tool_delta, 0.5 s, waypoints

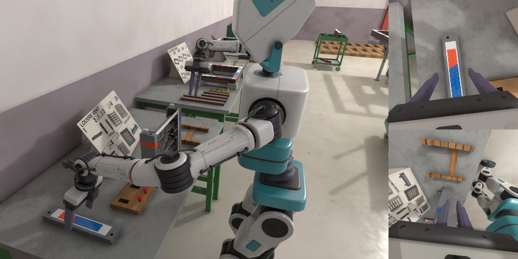R 5 491 1320, -15 88 -45, 95 0 -31, 20. L -390 713 676, -33 94 11, 33 0 94, 95. Base. Camera 772, 1 47 88, 100 -2 0

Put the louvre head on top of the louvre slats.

R500500500 L490501538500500500500 B500500500
